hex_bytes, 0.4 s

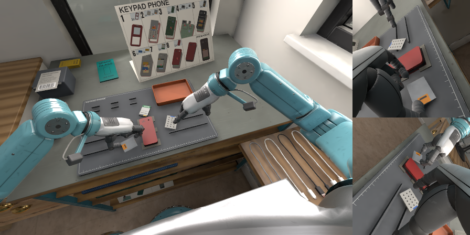R 53 408 292, -5 98 18, -96 0 -28, 72, tips 15 -12 123, 16 106 124, 6 43 74. L -161 452 221, 1 100 -1, -85 0 -53, 30, tips 16 -16 107, 16 -78 108, 6 -44 74. Base. Camera 479, 0 81 58, 100 0 0

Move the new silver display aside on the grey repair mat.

8008008008008008004118008008008008008008008008007EF7FA85F7F87D87E3AF4800800800800800800800800800800800800
